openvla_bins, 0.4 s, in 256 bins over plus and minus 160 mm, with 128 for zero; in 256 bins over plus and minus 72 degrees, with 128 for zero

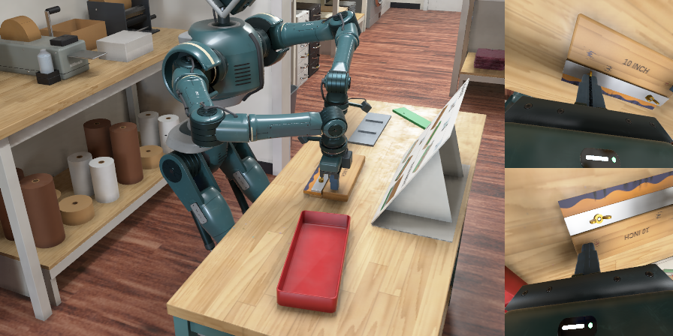R 219 44 1471, 12 74 66, 34 -65 68, 0. L 242 -54 1627, 3 89 46, -22 45 -87, 2. Base. Camera 760, -3 -89 -46

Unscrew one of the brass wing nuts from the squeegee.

128 128 128 128 128 128 0 128 127 127 126 57 91 0 128 128 128
